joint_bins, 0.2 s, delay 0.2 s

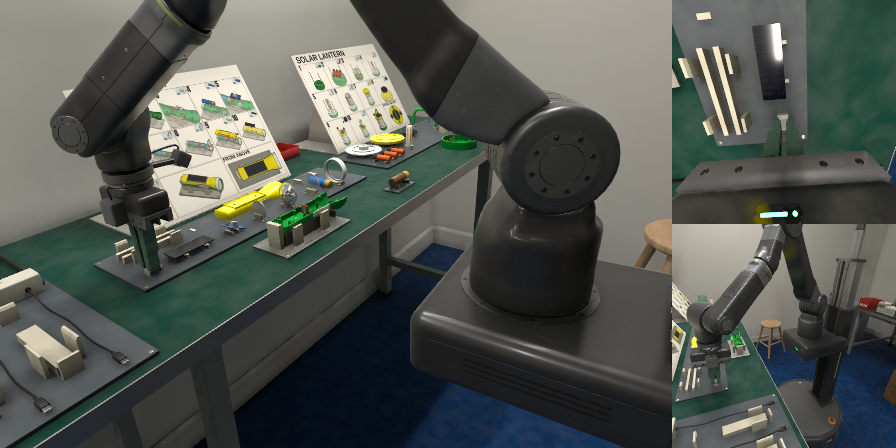R joints -26 52 78 0 50 -60, 585 189 30, 0 0 -100, -100 6 0, 6. Torso joints 436. Base. Camera -31 561 370, 52 -75 -41, -83 -55 -5

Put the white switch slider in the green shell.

128 126 128 128 130 128 9 128 128 128 128
